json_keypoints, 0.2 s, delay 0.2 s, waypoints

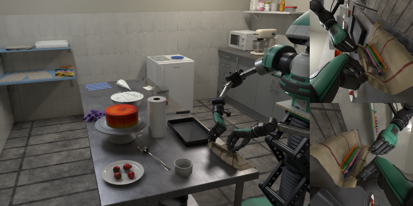R 506 -94 913, 61 8 -79, -9 100 2, 0, tips 13 38 125, 21 49 125, 4 50 126, -13 47 122, -28 49 109. L 490 66 923, 62 2 -78, -6 100 -3, 0, tips 15 -42 122, 21 -57 124, 4 -56 124, -12 -53 122, -27 -56 110. Base. Camera 1228 1047 1594, -31 -89 -34, -94 33 -1
{"right": {"points": [432.4, -103.2, 1007.2, 506.9, -104.1, 912.6, 505.1, -84.2, 913.0], "thumb": [12.8, 37.6, 125.0], "index": [21.1, 49.4, 125.3], "middle": [3.7, 50.4, 126.2], "ring": [-12.5, 46.9, 121.8], "little": [-27.5, 49.3, 109.1]}, "left": {"points": [415.5, 63.7, 1016.9, 489.4, 76.0, 922.6, 490.7, 56.0, 923.1], "thumb": [15.3, -42.1, 122.1], "index": [21.0, -56.6, 124.5], "middle": [4.1, -56.0, 124.5], "ring": [-12.5, -53.3, 121.7], "little": [-27.3, -55.5, 109.6]}, "base": [0.0, 0.0, 0.000]}

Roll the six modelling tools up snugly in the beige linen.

{"right": {"points": [411.4, -106.5, 991.0, 500.8, -106.5, 910.4, 498.9, -86.6, 910.7], "thumb": [16.0, 50.1, 121.0], "index": [20.4, 41.4, 122.7], "middle": [4.6, 47.0, 124.3], "ring": [-12.6, 46.9, 121.8], "little": [-27.9, 49.8, 109.1]}, "left": {"points": [393.1, 62.7, 999.6, 481.6, 77.0, 919.2, 482.9, 55.9, 919.6], "thumb": [16.5, -45.3, 121.3], "index": [20.7, -53.5, 123.3], "middle": [4.1, -56.4, 124.3], "ring": [-12.5, -53.4, 121.7], "little": [-27.3, -56.1, 109.6]}, "base": [0.1, 0.0, 0.000]}
